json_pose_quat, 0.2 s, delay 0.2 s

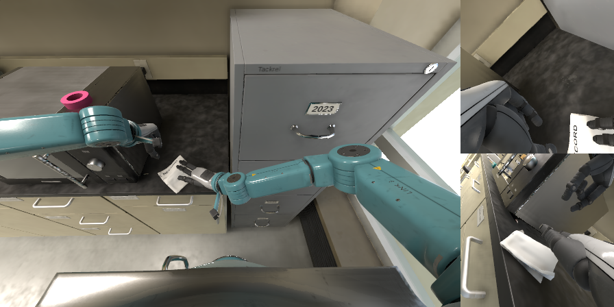R 403 117 914, 23 29 -93, 57 74 37, 29, tips 55 104 74, 27 144 96, 4 153 102. L 460 240 1049, 0 0 -100, -100 -10 0, 19, tips 15 -23 124, 15 -70 125, 6 -43 74. Camera 116 -2 1449, 63 -1 -78, -2 -100 0
{"right": {"position": [0.403, 0.117, 0.914], "rotation": [0.063, 0.317, 0.930, 0.175], "gripper": 0.029, "thumb": [0.055, 0.104, 0.074], "index": [0.027, 0.144, 0.096], "middle": [0.004, 0.153, 0.102]}, "left": {"position": [0.460, 0.240, 1.049], "rotation": [0.001, -0.740, 0.672, -0.002], "gripper": 0.019, "thumb": [0.015, -0.023, 0.124], "index": [0.015, -0.070, 0.125], "middle": [0.006, -0.043, 0.074]}}

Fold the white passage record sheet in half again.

{"right": {"position": [0.385, 0.094, 0.917], "rotation": [0.062, 0.317, 0.930, 0.174], "thumb": [0.055, 0.105, 0.074], "index": [0.026, 0.143, 0.097], "middle": [0.004, 0.153, 0.103]}, "left": {"middle": [0.006, -0.044, 0.074]}}
